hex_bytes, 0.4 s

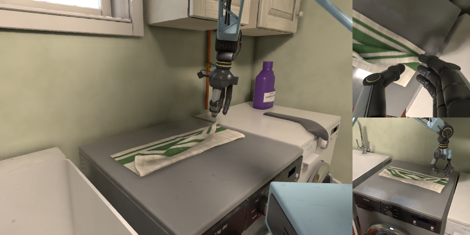R 173 226 895, -7 99 12, 44 -8 90, 30, tips 0 -28 176, 30 26 178, 0 25 178, -30 26 178. Camera 326, 0 28 96, 100 0 0

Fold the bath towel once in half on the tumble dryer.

9BA41182D871797476CC6800800800800800800800800800800800800
